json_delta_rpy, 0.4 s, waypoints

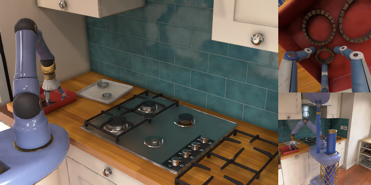R 393 329 14, 0 0 -100, 86 50 0, 58, tips 0 -37 147, 32 18 147, -32 18 146. Base. Camera -596 -1206 882, 67 61 -42, 66 -75 -3

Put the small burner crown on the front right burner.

{"arm": {"position": {"x": 6.1, "y": -4.2, "z": 43.0}, "thumb": {"thumb_x": 0.0, "thumb_y": -0.3, "thumb_z": 0.0}, "index": {"index_x": -1.6, "index_y": -1.1, "index_z": -0.1}, "middle": {"middle_x": -0.2, "middle_y": 0.0, "middle_z": 0.0}}, "base": {"forward": 0.1, "left": 0.5, "turn_left": 0.0}}
